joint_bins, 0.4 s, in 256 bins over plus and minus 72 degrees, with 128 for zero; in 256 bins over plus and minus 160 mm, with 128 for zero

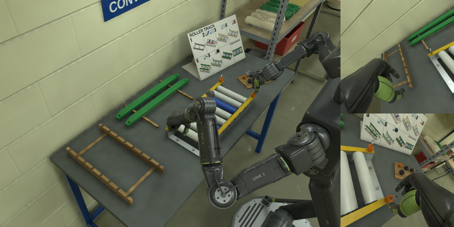R joints 95 55 -111 124 -129 94 -57, 435 -281 122, 0 0 -100, 64 -77 0, 19, tips 15 23 124, 16 70 126, 6 44 79, -10 41 63, -21 39 59. L joints 52 57 -23 115 54 -101 40, 483 339 272, 0 0 -100, -99 -17 0, 17, tips 15 -24 125, 15 -69 126, 6 -43 74, -10 -40 66, -21 -39 60. Torso joints 471. Base. Camera -1 986 1156, 45 -55 -70, -77 -63 0

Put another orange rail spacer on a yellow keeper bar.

139 152 125 125 125 106 87 50 128 128 128 128 128 128 128 128 125 128 128 129 128 128 128 128 128 128 128 128 128 128 46 128 128 128 128 128 128 128 128 128 128 128 128 128 128 128 128 128 128 128
